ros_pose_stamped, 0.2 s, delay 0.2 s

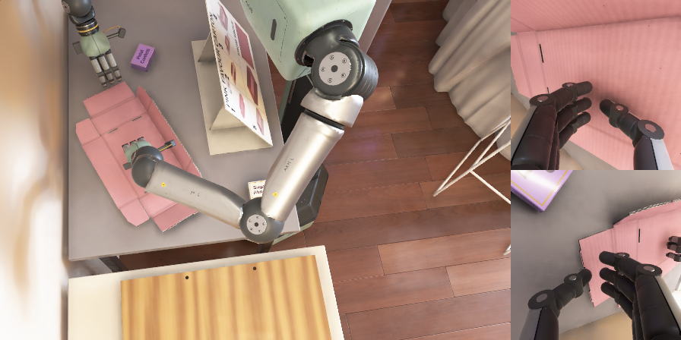R 473 -275 48, -2 53 -85, -3 84 53, 9, tips 0 -15 145, 23 13 147, 0 12 146, -23 13 146. L 490 -2 25, 3 -50 -86, -3 86 -50, 9, tips 0 14 144, 23 -13 147, 0 -13 147, -23 -13 146. Base. Camera 534 605 1285, -24 -31 -92, -89 45 8
right_pose: {position: {x: 0.4728, y: -0.2746, z: 0.0475}, orientation: {x: 0.016, y: -0.960, z: -0.278, w: 0.008}}
right_gripper: {position: 0.0092}
right_thumb: {thumb_x: 0.0000, thumb_y: -0.0145, thumb_z: 0.1446}
right_index: {index_x: 0.0230, index_y: 0.0134, index_z: 0.1469}
right_middle: {middle_x: 0.0000, middle_y: 0.0123, middle_z: 0.1464}
right_ring: {ring_x: -0.0230, ring_y: 0.0128, ring_z: 0.1463}
left_pose: {position: {x: 0.4898, y: -0.0017, z: 0.0249}, orientation: {x: -0.020, y: 0.965, z: -0.261, w: 0.012}}
left_gripper: {position: 0.0093}
left_thumb: {thumb_x: 0.0000, thumb_y: 0.0138, thumb_z: 0.1438}
left_index: {index_x: 0.0230, index_y: -0.0134, index_z: 0.1469}
left_middle: {middle_x: 0.0000, middle_y: -0.0132, middle_z: 0.1468}
left_ring: {ring_x: -0.0230, ring_y: -0.0130, ring_z: 0.1464}
base: {forward: 0.0000, left: 0.0000, turn_left: 0.000}

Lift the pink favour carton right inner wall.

right_pose: {position: {x: 0.4904, y: -0.2773, z: 0.0190}, orientation: {x: 0.007, y: -0.960, z: -0.278, w: 0.005}}
right_gripper: {position: 0.0097}
right_thumb: {thumb_x: 0.0000, thumb_y: -0.0150, thumb_z: 0.1447}
right_index: {index_x: 0.0230, index_y: 0.0140, index_z: 0.1464}
right_middle: {middle_x: 0.0000, middle_y: 0.0126, middle_z: 0.1465}
right_ring: {ring_x: -0.0230, ring_y: 0.0131, ring_z: 0.1464}
left_pose: {position: {x: 0.4897, y: 0.0027, z: 0.0131}, orientation: {x: -0.056, y: 0.965, z: -0.256, w: 0.017}}
left_gripper: {position: 0.0285}
left_thumb: {thumb_x: 0.0000, thumb_y: 0.0331, thumb_z: 0.1491}
left_index: {index_x: 0.0230, index_y: -0.0132, index_z: 0.1469}
left_middle: {middle_x: 0.0000, middle_y: -0.0131, middle_z: 0.1469}
left_ring: {ring_x: -0.0230, ring_y: -0.0135, ring_z: 0.1465}
